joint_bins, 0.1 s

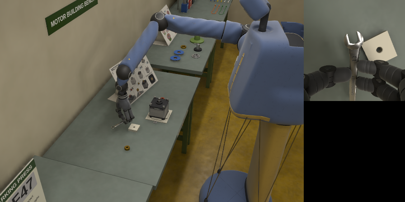R joints 98 6 -121 81 -61 14 27, 815 82 54, -3 2 -100, -75 66 4, 6, tips 0 -16 159, 15 13 160, -15 13 160. Torso joints 753. Base. Camera 416 1676 1319, 11 -82 -56, -99 -14 0

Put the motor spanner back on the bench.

127 121 125 120 130 131 113 0 128 128 128 128 128 128 128 128 128 128 128 128 128
